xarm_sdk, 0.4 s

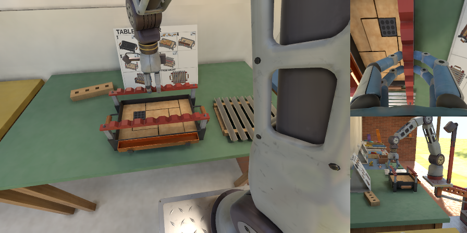R 774 202 149, 0 1 -100, 100 -1 0, 16, tips 18 -17 145, 18 15 145, -18 16 145, -18 -16 145. Base. Camera 308 179 503, 65 -9 -76, -14 -99 0
arm.set_servo_cartesian([774.1, 201.9, 148.6, -180.0, -0.5, 89.6])
arm.set_gripper_position(109)
arm.move_thumb(18.4, -16.9, 145.1)
arm.move_index(18.4, 15.2, 145.0)
arm.move_middle(-18.4, 15.8, 145.0)
arm.move_ring(-18.4, -16.4, 145.1)
base.move(0.0, 0.0, 0.0)

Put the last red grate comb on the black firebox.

arm.set_servo_cartesian([773.1, 202.1, 147.6, -180.0, -0.4, 89.6])
arm.set_gripper_position(130)
arm.move_thumb(18.4, -19.1, 145.6)
arm.move_index(18.4, 16.5, 145.1)
arm.move_middle(-18.4, 17.0, 145.2)
arm.move_ring(-18.4, -18.8, 145.7)
base.move(0.0, 0.1, 0.0)
